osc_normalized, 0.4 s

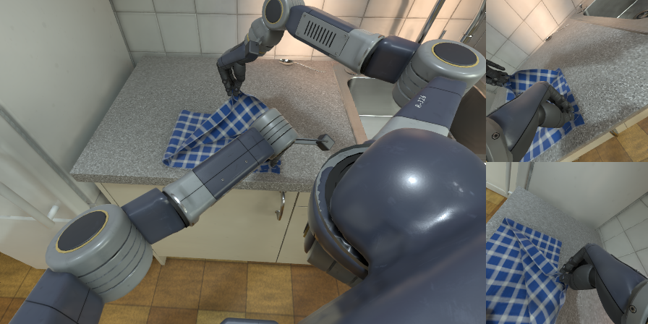R 541 -420 122, 0 0 -100, 91 42 0, 0, tips 16 40 125, 22 53 126, 2 47 126, -12 47 122, -28 49 109. L 348 -394 18, 0 -1 -100, -66 75 -1, 0, tips 15 -39 125, 21 -52 126, 5 -52 127, -12 -47 122, -27 -49 109. Camera 89 -52 524, 47 -42 -77, -67 -75 0

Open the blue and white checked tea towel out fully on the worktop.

[0.000, 0.000, 0.000, 0.000, 0.000, 0.000, 1.00, 0.000, 0.000, 0.000, 0.000, 0.000, 0.000, 0.000, 0.000, 0.000, 0.000, 0.000, 0.000, 0.000, 0.000, 0.000, 0.052, 0.047, 0.176, 0.000, 0.000, 0.000, 1.00, 0.000, 0.000, 0.000, 0.000, 0.000, 0.000, 0.000, 0.000, 0.000, 0.000, 0.000, 0.000, 0.000, 0.000, 0.000]
